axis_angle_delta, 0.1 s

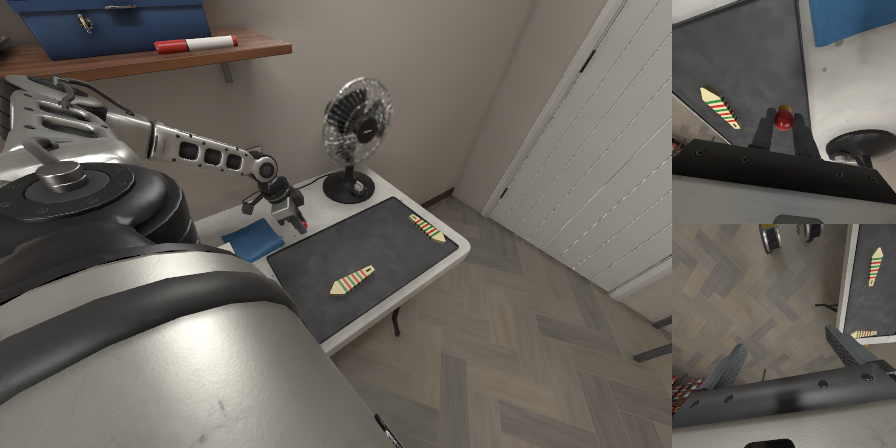R 385 -120 1201, 0 0 -100, 0 100 0, 110. L 330 474 848, 29 -19 -94, 55 84 0, 25. Base. Head 49 46. Camera 93 61 1334, 46 52 -72, 75 -66 0

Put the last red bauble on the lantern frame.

right position: 0.0 0.0 0.0
left position: -4.1 2.9 0.2; rotation: 0.09 0.11 -0.99 3.5; gripper: 0.0
base: 0.0 0.0 0.0
head: -0.1 0.0
